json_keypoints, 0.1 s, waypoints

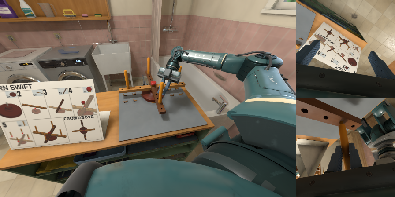R 413 -296 165, -33 63 -71, -89 -46 1, 16. L 354 221 491, 0 0 -100, 0 100 0, 110. Base. Head -29 43. Camera 101 -40 495, 63 -36 -69, -49 -87 0
{"right": {"points": [451.7, -371.3, 249.8, 428.7, -287.6, 165.0, 396.4, -304.1, 165.3]}, "left": {"points": [353.6, 220.6, 611.2, 353.6, 285.5, 491.2, 353.8, 155.5, 491.2]}, "base": [0.0, 0.0, 0.000], "head": [-0.511, 0.757]}

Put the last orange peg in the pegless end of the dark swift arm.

{"right": {"points": [450.4, -371.6, 244.0, 424.1, -289.4, 159.5, 399.7, -301.8, 159.4]}, "left": {"points": [353.6, 220.5, 610.6, 353.6, 285.5, 490.6, 353.8, 155.5, 490.6]}, "base": [-0.2, 0.0, 0.000], "head": [-0.506, 0.755]}
